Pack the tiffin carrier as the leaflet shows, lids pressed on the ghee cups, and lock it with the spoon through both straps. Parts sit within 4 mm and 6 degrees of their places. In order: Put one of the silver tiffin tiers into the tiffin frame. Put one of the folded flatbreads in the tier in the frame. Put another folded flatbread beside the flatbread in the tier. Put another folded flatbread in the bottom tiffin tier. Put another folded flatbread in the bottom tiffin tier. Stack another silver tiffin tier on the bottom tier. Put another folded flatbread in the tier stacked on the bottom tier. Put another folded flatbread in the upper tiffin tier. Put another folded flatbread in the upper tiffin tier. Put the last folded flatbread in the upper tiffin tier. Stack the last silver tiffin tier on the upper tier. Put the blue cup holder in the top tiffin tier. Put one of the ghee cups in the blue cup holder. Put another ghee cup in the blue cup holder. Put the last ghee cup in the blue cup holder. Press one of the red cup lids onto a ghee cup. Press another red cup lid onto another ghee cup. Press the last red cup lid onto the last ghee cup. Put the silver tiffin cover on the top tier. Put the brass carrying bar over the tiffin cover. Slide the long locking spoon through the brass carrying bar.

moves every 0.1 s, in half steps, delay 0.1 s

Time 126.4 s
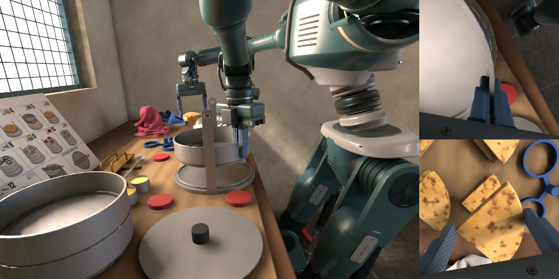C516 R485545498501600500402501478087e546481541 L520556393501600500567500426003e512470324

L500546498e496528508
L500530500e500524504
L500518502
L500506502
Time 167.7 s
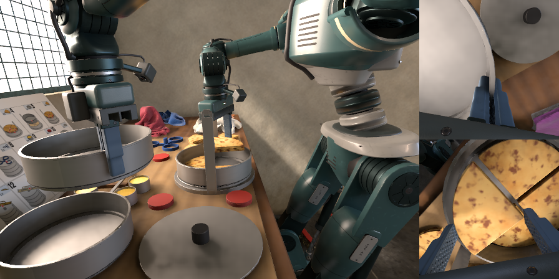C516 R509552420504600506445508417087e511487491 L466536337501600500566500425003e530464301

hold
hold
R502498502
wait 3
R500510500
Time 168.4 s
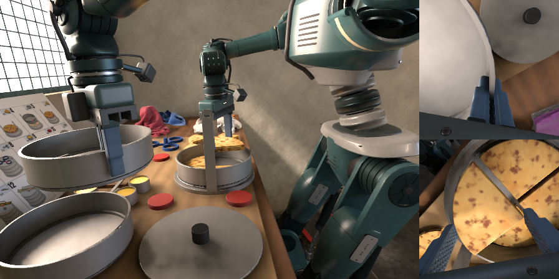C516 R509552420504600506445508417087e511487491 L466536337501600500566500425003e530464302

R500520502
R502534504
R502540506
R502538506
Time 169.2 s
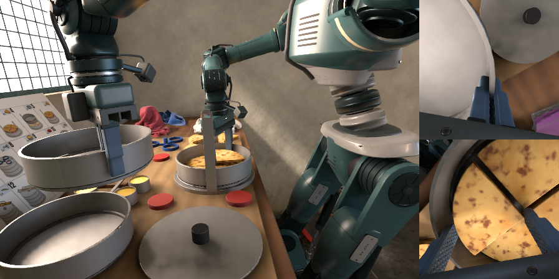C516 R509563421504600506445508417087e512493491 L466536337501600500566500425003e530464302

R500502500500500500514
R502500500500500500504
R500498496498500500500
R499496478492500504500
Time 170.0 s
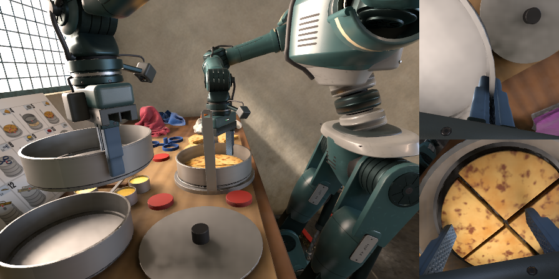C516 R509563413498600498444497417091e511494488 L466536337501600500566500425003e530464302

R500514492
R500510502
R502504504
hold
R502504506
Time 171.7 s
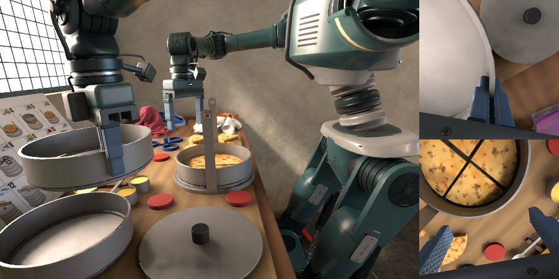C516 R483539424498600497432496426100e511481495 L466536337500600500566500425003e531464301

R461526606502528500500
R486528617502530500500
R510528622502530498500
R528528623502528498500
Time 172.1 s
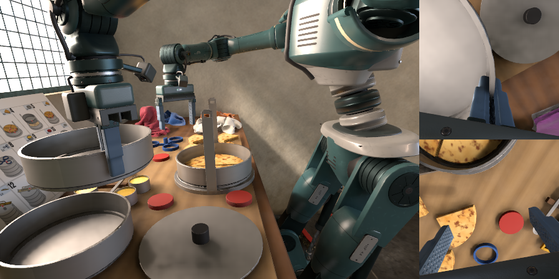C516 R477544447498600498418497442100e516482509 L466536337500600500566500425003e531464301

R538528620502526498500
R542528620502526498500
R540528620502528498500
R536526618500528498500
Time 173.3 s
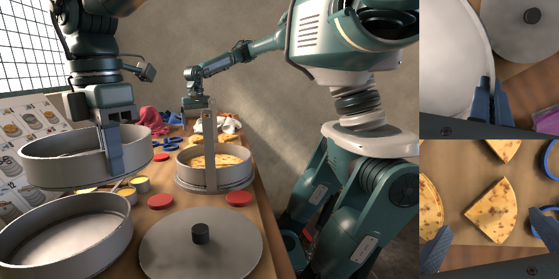C516 R489559498501600500402501479100e547484542 L466536337500600500566500425003e531464301

hold
hold
R500506498 L511486511
R498514496 L521470523
R498526496 L536446540
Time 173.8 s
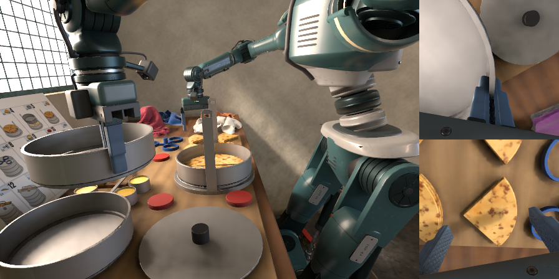C516 R489560498501600500402501479100e547485541 L467534338500600500566500425003e531464301

R498536496 L549428556e516468495
R500542496 L559420563e514462499
R500538500 L565422567
R502526500 L574434574
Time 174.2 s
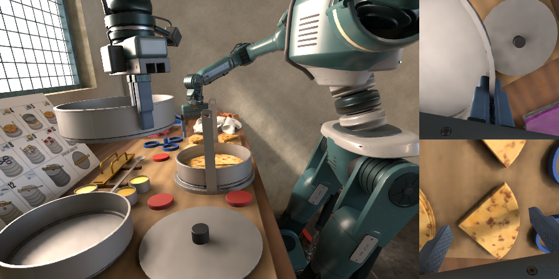C516 R489568497501600500402501479100e545487540 L478520350500600500566500425003e534458300

R500512500500500502481 L584448584
R500504500 L589472590
R502502500 L589492592e481470529
L589502594
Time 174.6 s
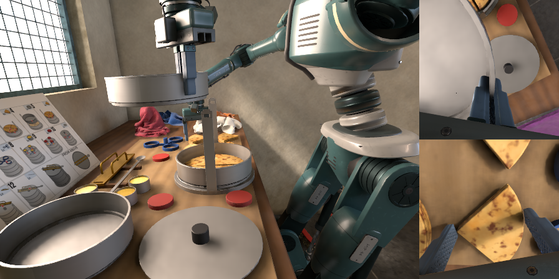C516 R489570497500600500402500479088e545489539 L495511367499600500566500425003e535452302

L589502594
L587500592
R500500500500500500490 L580500584
R500494498 L559506561
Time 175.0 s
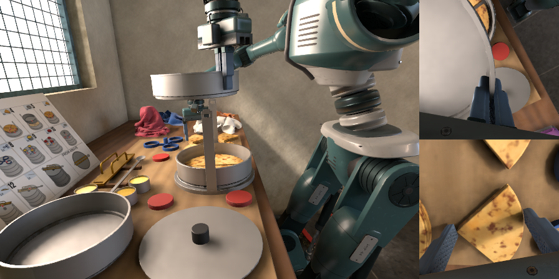C516 R489570497500600500402500479087e545489539 L514511386500600500566500425003e528445311

R500482494500498500500 L534512536
R501456480500494500500 L513512515
R502434462500492500500 L502510504e498498508
R501420442500488502500
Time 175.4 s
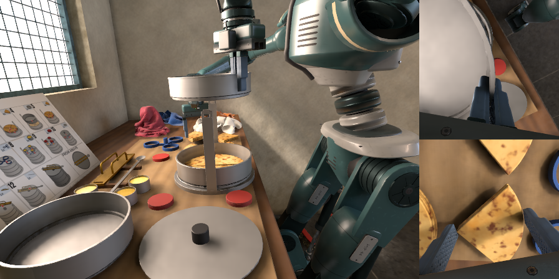C516 R489564494500600500403500477087e545487540 L520514393500600500566500425003e523442319

R500420428500484502500 L500500502
R501438438500484500500
R502460458500490500500
R503482480
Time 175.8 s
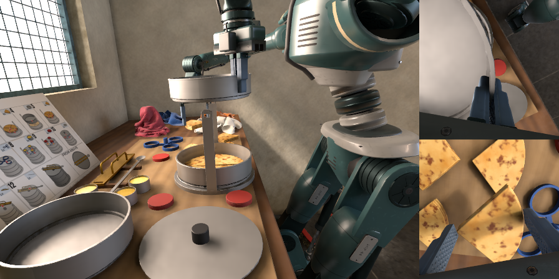C516 R489549481499600500406499467087e540483537 L520514393500600500566500425003e523442320

hold
R500498500
hold
L500500500
L500502498
L498510496
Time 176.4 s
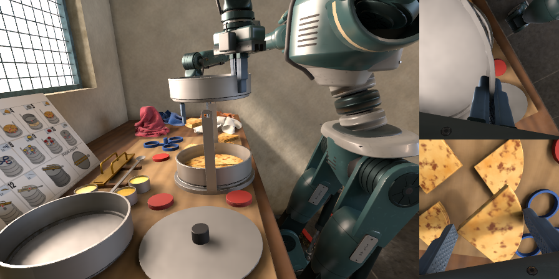C516 R489548480499600500406499466087e539483536 L520514393500600500566500425003e523442320

L498532496
L498558498
L498582502
L498598506
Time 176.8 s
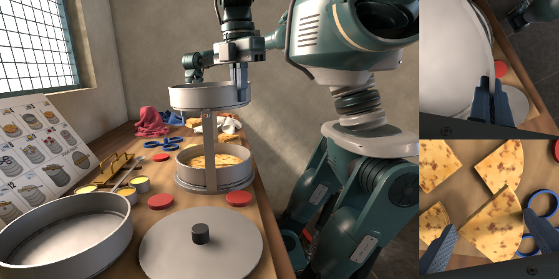C516 R489548480499600500406499466087e539483536 L520521392500600500566500425003e521445320

L498604504e465550528
L498602502e469550528
L498584500e477546523
L500564500
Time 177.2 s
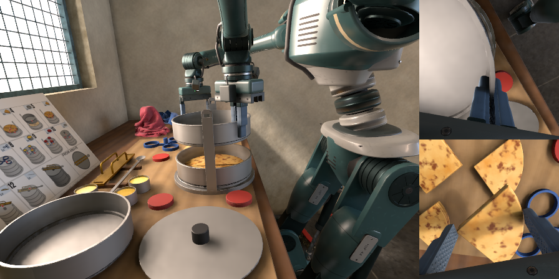C516 R489548480499600500406499466087e539482536 L519543393500600500566500425003e513456325

L500542500
L502526500
L500514500
L500506500
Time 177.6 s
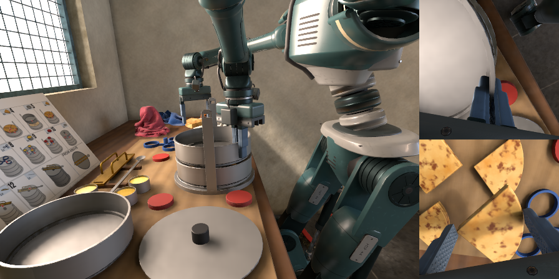C516 R489548480499600500406499466087e539482536 L519554393500600500566500425003e511462327

L500502500
hold
hold
hold
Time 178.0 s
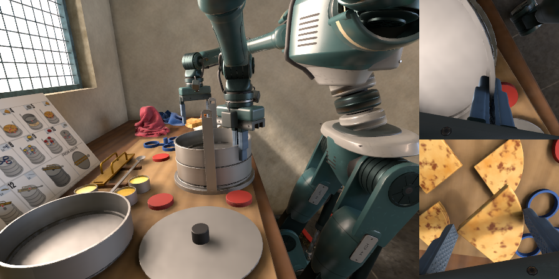C516 R489548480499600500406499466087e539482536 L520555392500600500566500425003e510463328

L498498498
L498498496
L498498494
hold
hold
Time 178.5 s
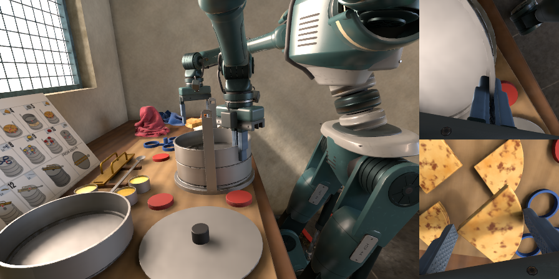C516 R489548480499600500406499466087e539482536 L519555392500600500566500425003e511463327

L500500500500500500519
hold
hold
hold
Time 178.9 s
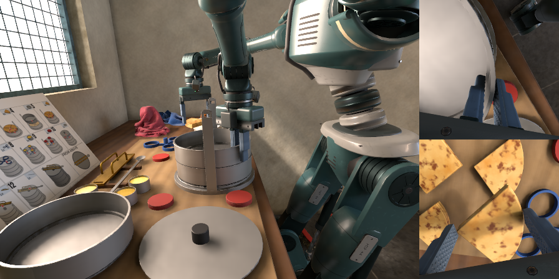C516 R489548480499600500406499466087e539482536 L519555392500600500566500425017e511463327

hold
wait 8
L500490500
R500498498500498500500 L502476498
R499492484500494500500 L502456496
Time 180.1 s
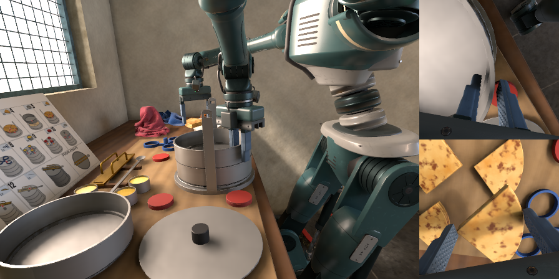C516 R489548480499600500406499466087e539482536 L519554392500600500566500425022e511463326

R496484462500490502500 L499440490
R488474428500484502500 L497436472e536458460
R481466401500478502500 L495444448e553464437
R476462383498476502500 L488462417
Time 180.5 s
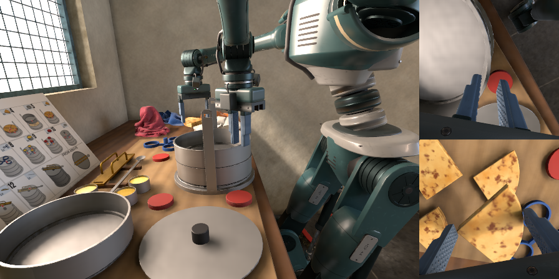C516 R488545472498600499409498459087e534482532 L519543389500600500566500425022e516456321

R472460377498474502500e430480415 L481478393500500500508
R472468375498472502500 L468494381e605552391
R476476373498472502500 L456504380e603564407
R485484371498470502500 L442514383
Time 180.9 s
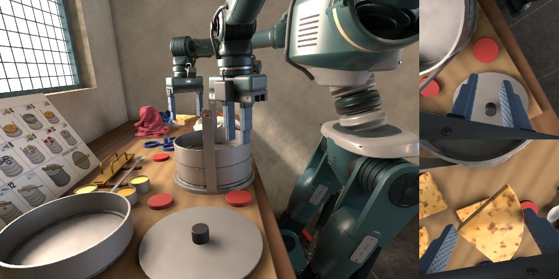C516 R483537447497600498418497443087e519479514 L515537368500600501566501425030e535458299

R499488370498470504500 L432518389e564540461
R528494374496472504500 L423524396e537532478
R556500385496472502500 L413526400
R572506410498476502500 L399526413
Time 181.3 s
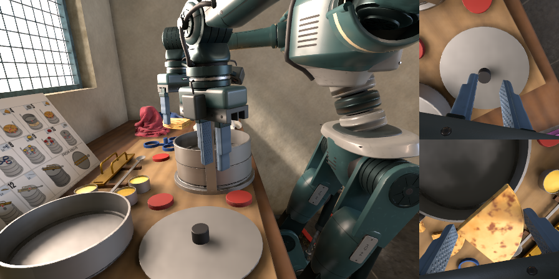C516 R483535419496600497432495427087e510478492 L501541345500600501566501425030e550468289

R571512434498482500500 L388524428
R552518459498488500500 L383522446
R531522480 L380524458e418500548
R514520495500498500500 L381524474e413504558
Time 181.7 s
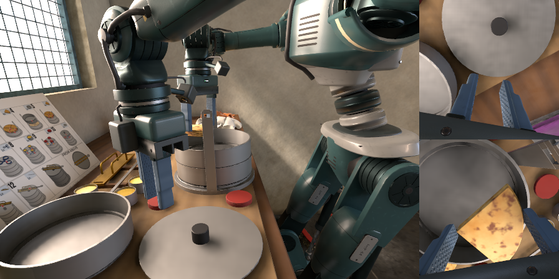C516 R497537404496600495443493418087e508480482 L479546329501600501566500425030e542469293

R504514500 L389524486e417514562
R498508502 L420526494e439518551
R498502500 L450526499
L476520501
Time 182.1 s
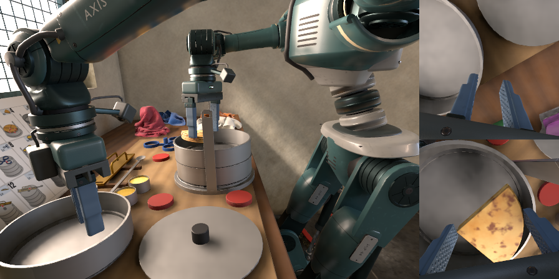C516 R498541403496600495444493417087e508482481 L458551325501600501566500425030e526471304

L490512503
hold
hold
hold
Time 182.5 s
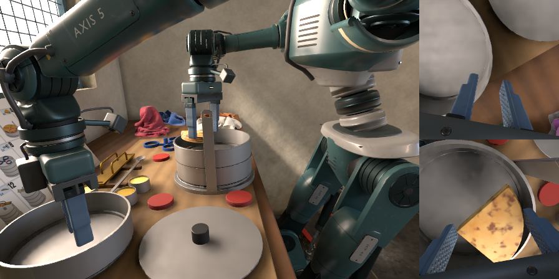C516 R498541403496600495444493417087e508482481 L455554325500600500566500425030e524473307

R498508498
R496520496500498500500
R498536494
R500546494
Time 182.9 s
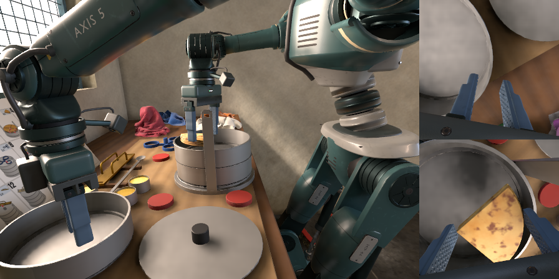C516 R498543403496600495445493417087e508483480 L455554325500600500566500425030e524473307

R500542496
R498530498
R498520500
R500512500
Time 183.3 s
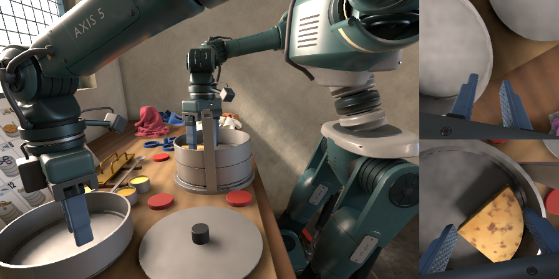C516 R498551402496600495445494417087e509487479 L455554325500600500566500425030e524473307

hold
R500502500500500500514
R500500500500500500504
R500500504
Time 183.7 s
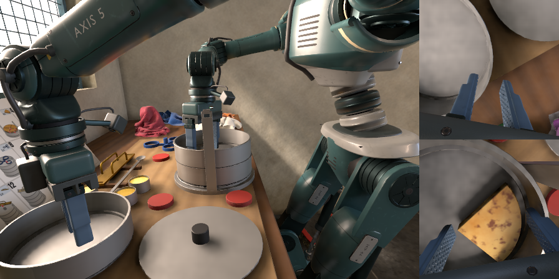C516 R498552402496600495445494417096e509488479 L455554325500600500566500425030e524473307

R503496522506500496500
R504494542514500491500
R504498548513500489500
R502504540512500491500
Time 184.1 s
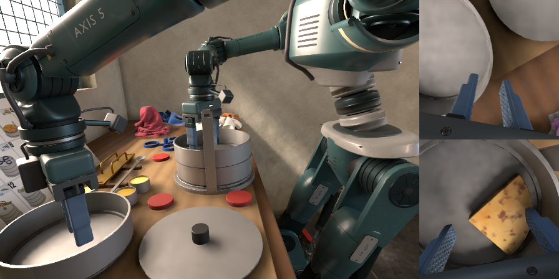C516 R498552408500600501445501417091e509487481 L455554325500600500566500425030e524473307

R499508522508500496500
R498510508
R498508500
R494504496
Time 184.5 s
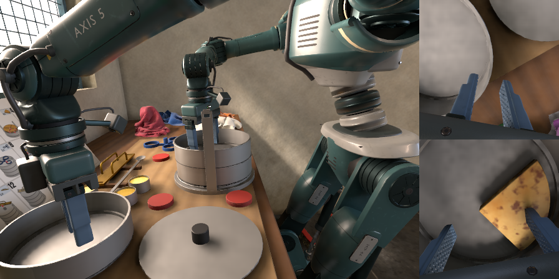C516 R498553412503600505445505417091e509487482 L455554325500600500566500425030e524473307

R492504496
R496502496
R498498498
R498490500
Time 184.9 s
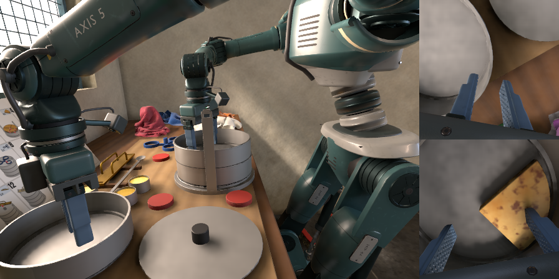C516 R497553411503600504445505417091e509487482 L455554325500600500566500425030e524473307

R494472502500502500500
R488454507500504500500 L500500500
R471444513500512500500
R451444522500518500509
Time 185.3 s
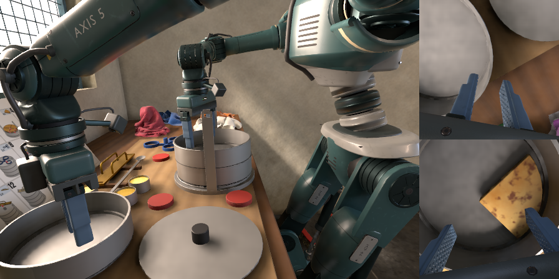C516 R495546412503600505443505418091e509484482 L455554325500600500566500425030e524473307

R432458537498526500500
R423474554498536500500
R423490570498546502500
R432500584500552504500
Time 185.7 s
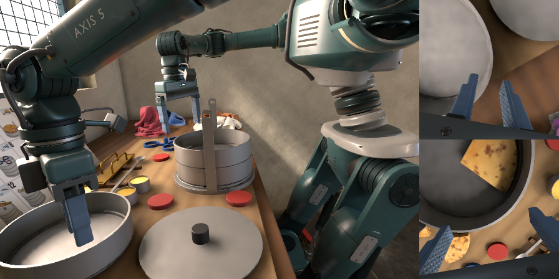C516 R481538421504600503426505433100e509479487 L455554325500600500566500425030e524473307

R453518601500558504500
R478534609498560502500
R510550612498558502500
R537556606500552504500
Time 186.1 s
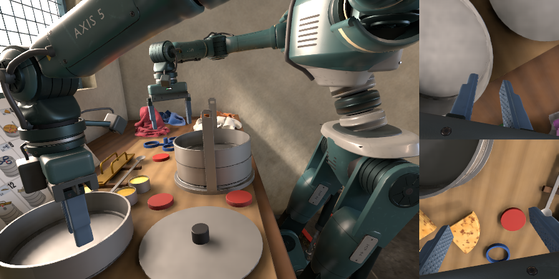C516 R473543442502600500405502469100e513481501 L455554325500600500566500425030e524473307

R555554597500546504500
R558548585500538502500
R545542560500526500500
R528534535500514500500
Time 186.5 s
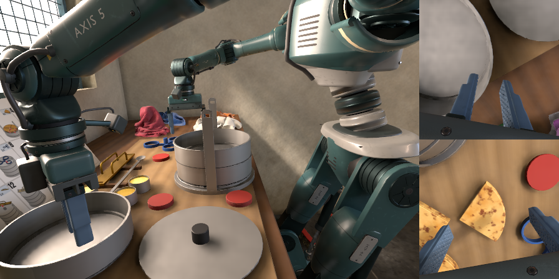C516 R484554462500600500400500501100e524486521 L455554325500600500566500425030e524473307

R513526513500506500500
R504516504
R500508500
hold
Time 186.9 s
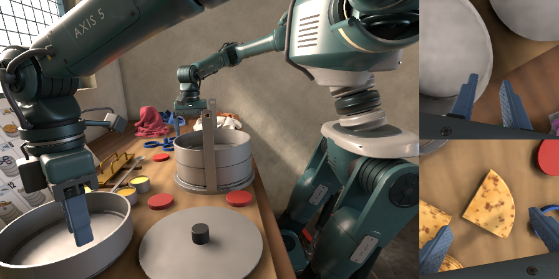C516 R486559465500600500400500505100e528488525 L455554325500600500566500425030e524473307

hold
hold
R500514500
R502532500
R504546502
